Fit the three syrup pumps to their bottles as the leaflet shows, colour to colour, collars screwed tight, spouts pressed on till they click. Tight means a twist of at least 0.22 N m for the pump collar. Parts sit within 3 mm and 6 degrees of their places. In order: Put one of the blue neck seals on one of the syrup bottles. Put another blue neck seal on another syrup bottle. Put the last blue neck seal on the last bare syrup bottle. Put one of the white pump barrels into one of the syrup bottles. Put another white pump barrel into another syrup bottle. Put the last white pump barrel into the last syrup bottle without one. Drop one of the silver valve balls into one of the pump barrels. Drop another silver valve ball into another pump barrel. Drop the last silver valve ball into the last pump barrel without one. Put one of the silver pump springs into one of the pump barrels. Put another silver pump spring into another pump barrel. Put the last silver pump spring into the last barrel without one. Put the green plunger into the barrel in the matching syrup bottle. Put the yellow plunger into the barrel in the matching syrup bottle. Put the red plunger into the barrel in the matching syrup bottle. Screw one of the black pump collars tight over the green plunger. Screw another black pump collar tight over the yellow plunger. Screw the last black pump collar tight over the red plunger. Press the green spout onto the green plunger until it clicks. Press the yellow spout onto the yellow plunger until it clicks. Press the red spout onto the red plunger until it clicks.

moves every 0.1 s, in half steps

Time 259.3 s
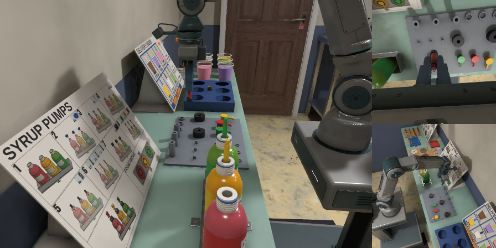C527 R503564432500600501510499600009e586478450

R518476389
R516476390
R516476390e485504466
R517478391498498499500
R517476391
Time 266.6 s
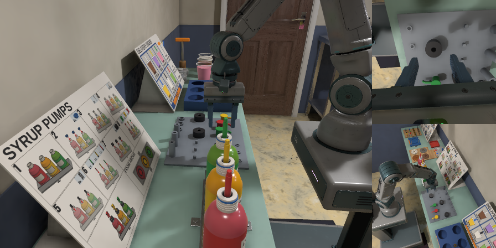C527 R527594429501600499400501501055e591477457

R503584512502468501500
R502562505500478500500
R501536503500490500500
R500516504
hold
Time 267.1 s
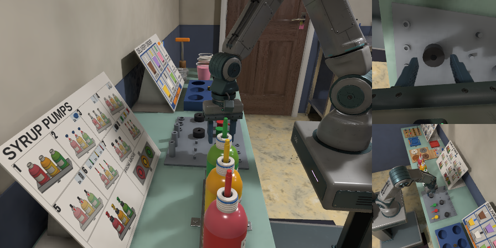C527 R527605430500600500401500487055e581483463

hold
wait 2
R501508503
R500516504
R500522504
R500520504
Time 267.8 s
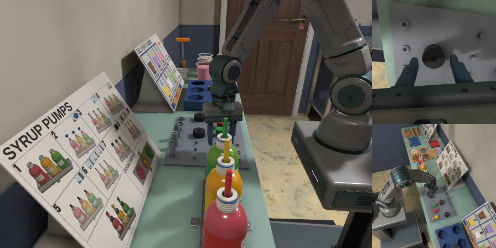C527 R527608430500600500401500487055e579484464

R501518503
R501516503
R501516503
R501514503
R500510504
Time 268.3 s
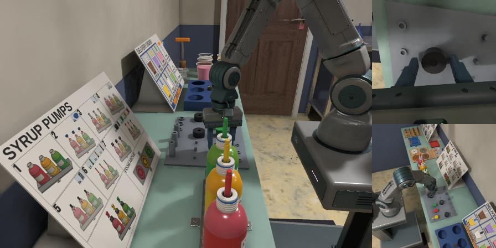C527 R527612430500600500401500487055e576486464

hold
hold
R501500503500498500460
R501500503500498500460
R501502503500500500460
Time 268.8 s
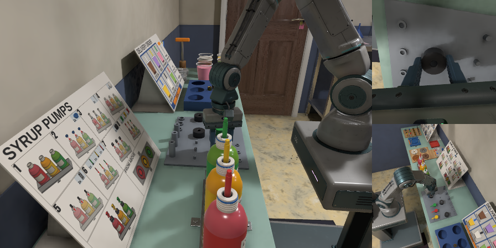C527 R527612431500600500401500486041e576486464

R499502502500500500490
R499502502500500500490
R499502502500500500490
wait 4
R501484503498498499500
R501464503498494499500
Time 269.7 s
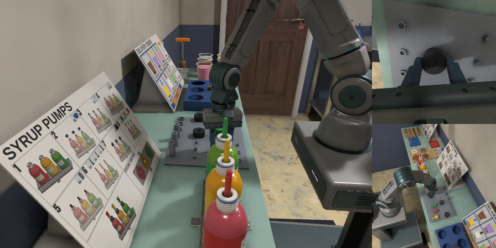C527 R527611430500600500401500486041e577486464

R500438500500476500500
R498422495500458500500
R497414488500448500500
R498412481498446499500
R498414471498444499500
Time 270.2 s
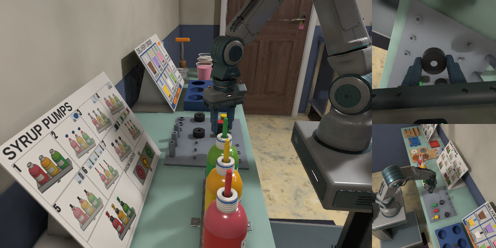C527 R527592427500600500411500454041e590480463

R497416463500444500500
R495422454500444500500e505494485
R494428446498444499500
R494434442498444499500
R494438438498446499500
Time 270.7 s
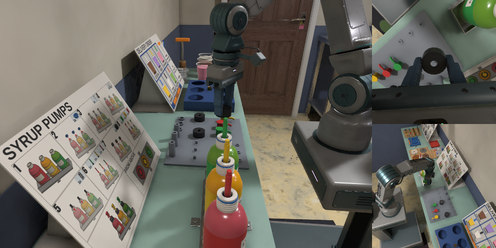C527 R525572415500600500444500417041e594478462

R496440432500446500500
R494442431500444500500
R494444431498444499500
R494444431498446499500
R495448434497446501500
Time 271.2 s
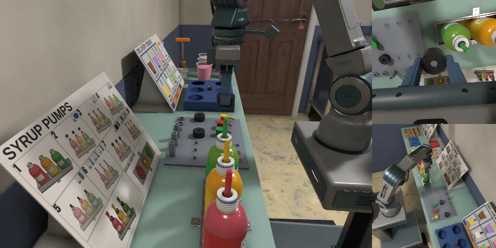C527 R523557396501600500489500401041e586481462

R495454434499448502500
R495476445500458500500
R496504456500466500500
R498538475498470499500
R501562489498472499500
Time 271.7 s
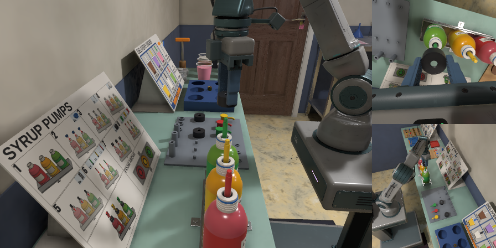C527 R522552383500600501523501403041e575485459

R500564500498482499500
R499548502
R500524504499500502500
R500510504
hold
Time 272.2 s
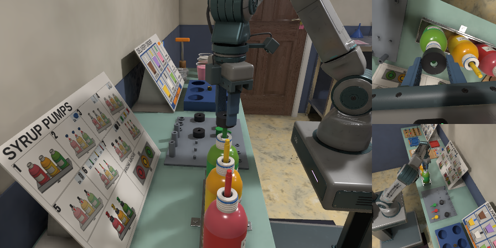C527 R522564382500600500534500406041e571488459

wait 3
R502500505
hold
R502500505
hold
hold
R500504504
R500508504
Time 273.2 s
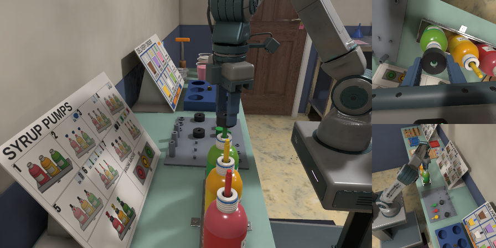C527 R522564382500600500533500406041e571488460

R500512504
R498512504
R498512504
R500514504
R502514505
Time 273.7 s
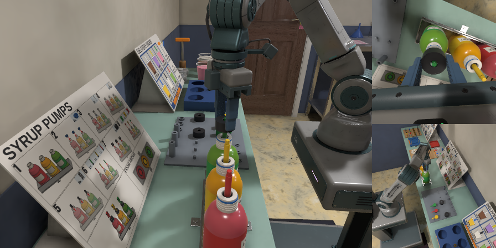C527 R522566382500600500533500406041e570489460

R503512503
R501512503
R501512503
R500514504
R500512504
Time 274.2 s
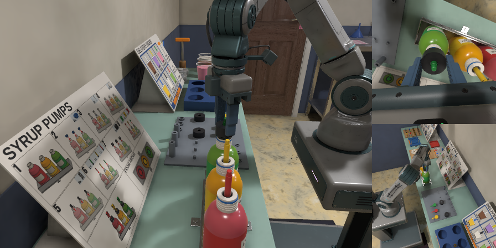C527 R522569382500600500533500406041e569489459

R500512504
R500512504
R502514505
R502514505
R501512503
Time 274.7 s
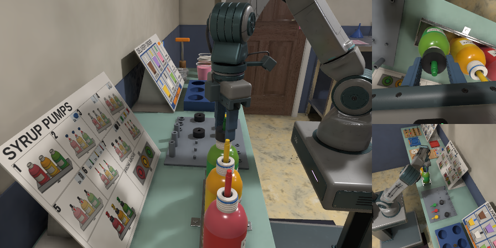C527 R522573382500600500533500406041e568490459

R501512503
R500510504
hold
hold
R502504505500550500500
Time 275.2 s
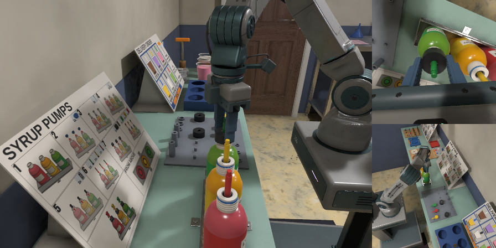C527 R522574382500600500532500405041e567490459

R502502505501598498500
R502502505501624498500
R503502503501628498500
R503502503501628498500
R501502503501626498500e505488441
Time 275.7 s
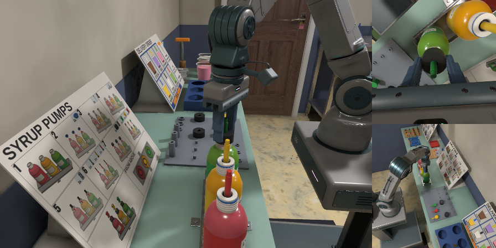C527 R522574382500600500439500421041e577482448

R501502503501626498500
R501502503501626498500
R501502503501626498500
R499502502501626498500
R499502502499626497500
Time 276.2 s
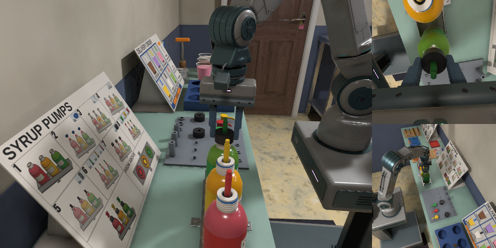C527 R522574382499600500405499530041e584478439

R499502502499626497500
R499502502499626497500
R499502502499626497500e483508470
R499504502499626497500
R498504504498626499500
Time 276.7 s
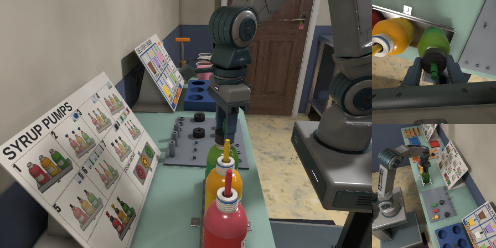C527 R522574382500600501485499599041e587476433

R498504504498628499500
R498504504498628499500
R498504504498626499500
R498504504498626499500
R498504504498626499500
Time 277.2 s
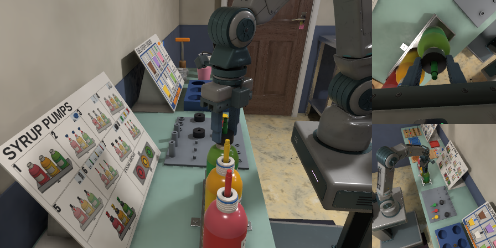C527 R522574382500600500582499557041e589476428

R497504505500626500500
R497504505500626500500
R499504506500626500500
R499504506500626500500e486508478
R500504504500618500514
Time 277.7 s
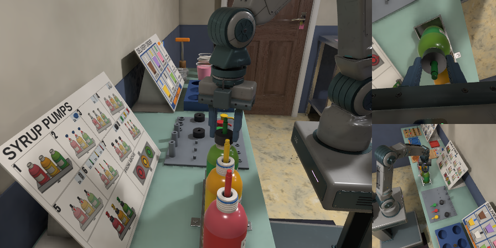C527 R522574382500600500587500452046e591475425

R500504504500578500511
R501502503500532500500
hold
hold
hold
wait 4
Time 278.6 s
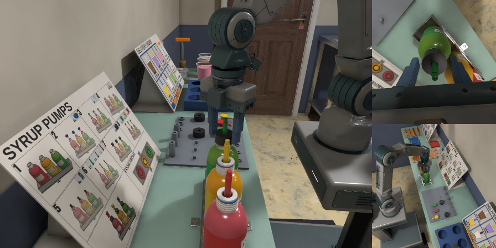C527 R522575382500600500573500432052e591475425

hold
R499502502
hold
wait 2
R500502504500450500500
R500502504500400500500
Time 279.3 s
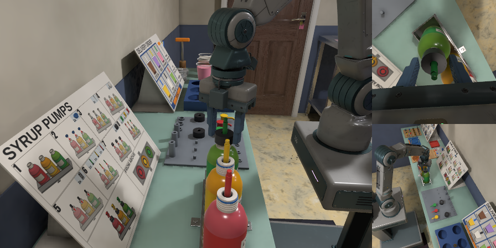C527 R522575382500600500587500450052e591476425

R500502504500376500500
R500502504500374500500
R499502502498372499500
R498502504498372499500
R500502504500372500500
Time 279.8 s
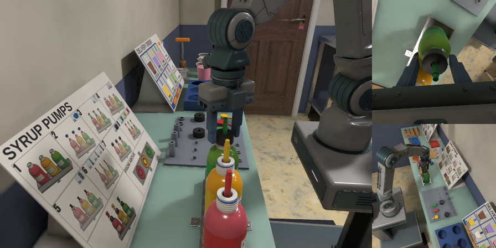C527 R522575382500600500589500546052e589476428

R501502503499374502500
R501500503500374500500e469512505
R500500504498374499500
R500502504498372499500
R501502503500372500500
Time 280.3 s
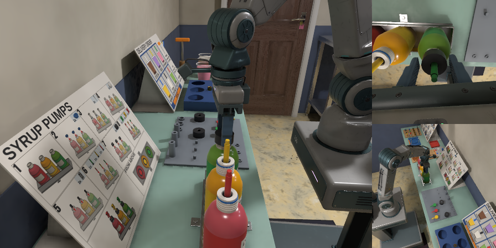C527 R522575382500600500486500599052e587476432

R501502503500372500500
R500500504500374500500
R501500507497374501500
R502500505497374501500e460518515
R500502504500372500500
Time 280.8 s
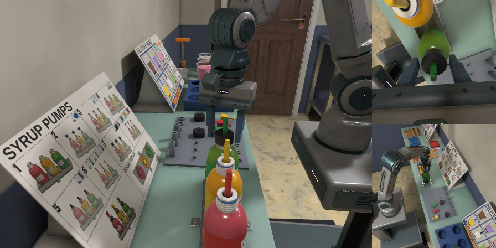C527 R522575382500600500409500541052e584478438

R500502504500372500500
R501500503499372502500
R503500503499374502500
R502500505500374500500e445530523
R500502504500382500460
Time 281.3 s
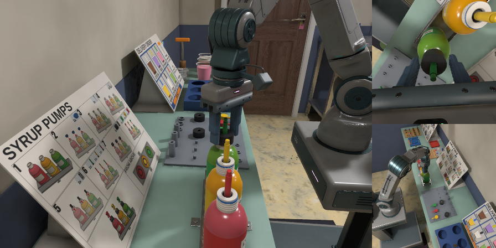C527 R522575382500600501431500428052e578481446

R500502504498424499460
R501502503498468499460
R501500503500494500490
R501500503500508500490
R501502503500552500490
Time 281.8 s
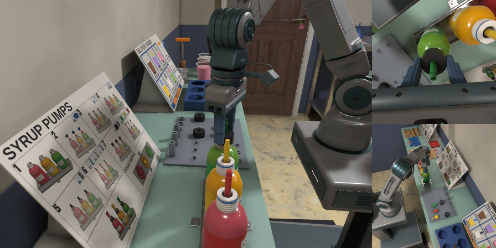C527 R522575382500600501449501414041e575483450

R501502503498596499500
R501502503500622500500
R501502503500626500500
R499502502500628500500
R499502502500628500500
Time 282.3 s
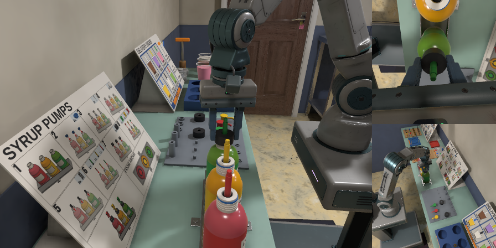C527 R522575382500600500400500507041e582478440

R499502502501626498500
R499502502501626498500e488506464
R499502502500626500500
R499502502498628499500
R499502502498628499500
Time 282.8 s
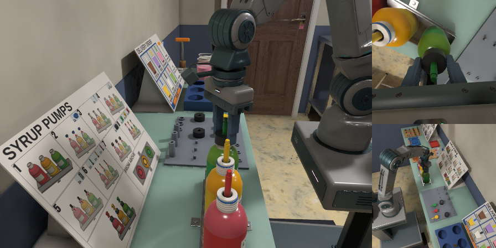C527 R522575382500600500463500593041e586477434

R499502502500626500500
R499502502500626500500
R499502502500626500500
R498502504500628500500
R498502504500628500500
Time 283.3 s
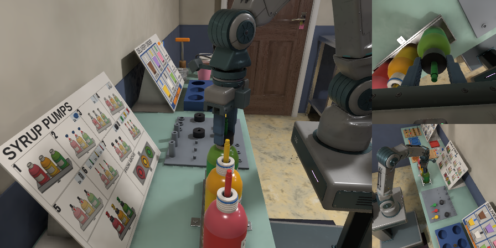C527 R522575382500600500568500574041e588476429

R498502504500626500500
R498504504500626500500
R498504504500628500500e484508477
R498504504500628500500
R498504504500626500500
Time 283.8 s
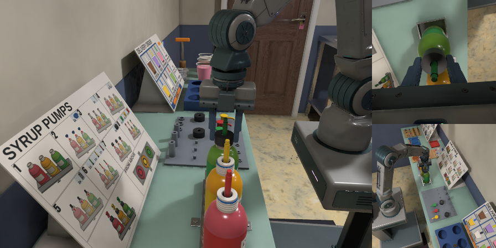C527 R522575382500600500596500472041e590476426

R500504504500618500514
R500502504498578499511
R500502504
R501502503500506500500
hold
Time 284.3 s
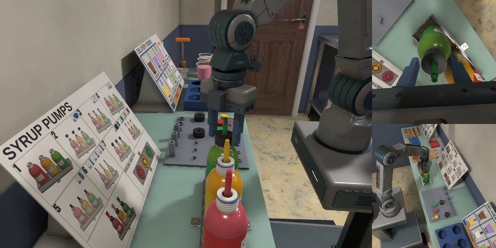C527 R522576382500600500573500432052e591476424

hold
hold
R497502505500450500500
R498502504500400500500
R498502504500374500500
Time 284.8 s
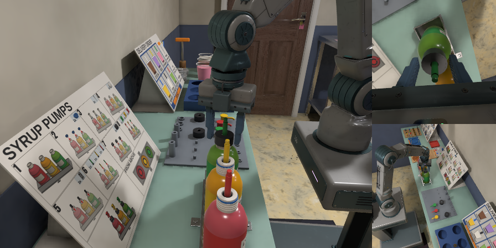C527 R522576382500600500595500470052e590476425

R500500504500372500500
R500500504500372500500
R500502504500372500500
R501502503500374500500
R501502503498374499500
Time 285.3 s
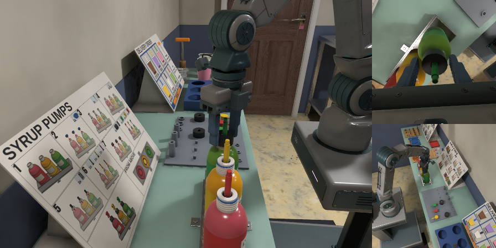C527 R522576382499600500569500573052e589476428

R501502503500372500500e466512506
R500502504500372500500
R500500504500374500500
R500500504500374500500
R500500504500372500500
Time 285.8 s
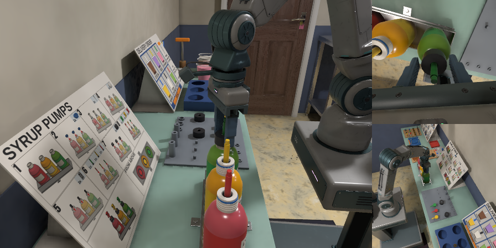C527 R522576382500600500475500597052e586477433

R500502504500372500500
R501502503500372500500
R501502503500374500500
R500500504498374499500e457520517
R500500504498374499500
